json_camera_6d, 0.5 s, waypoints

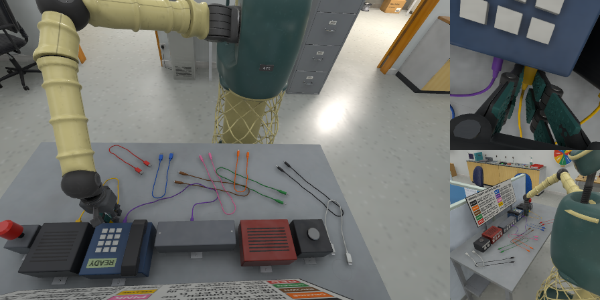R -402 236 724, -6 64 77, -100 -1 -7, 15. Base. Camera 1593, 6 -64 -77
{"arm": {"position": [-0.402, 0.236, 0.724], "rotation": [0.038, 0.767, -0.640, -0.998, -0.008, -0.068], "gripper": 0.015}, "base": [0.000, 0.000, 0.000]}

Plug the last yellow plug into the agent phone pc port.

{"arm": {"position": [-0.400, 0.244, 0.719], "rotation": [0.045, 0.770, -0.637, -0.997, -0.002, -0.073], "gripper": 0.000}, "base": [0.000, 0.000, 0.000]}
